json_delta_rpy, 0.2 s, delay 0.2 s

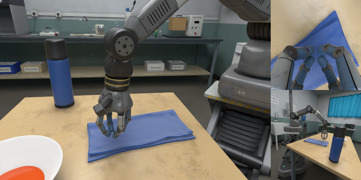R 447 -271 59, 7 -5 -100, -41 -91 2, 12, tips 0 -13 123, 13 0 123, 0 13 123, -13 0 123. Camera 713 -5 337, -74 -55 -39, -60 80 2

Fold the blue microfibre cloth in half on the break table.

{"arm": {"position": {"x": -30.8, "y": 23.3, "z": 0.3}, "rotation": {"roll": 0.3, "pitch": 1.0, "yaw": 6.0}}}
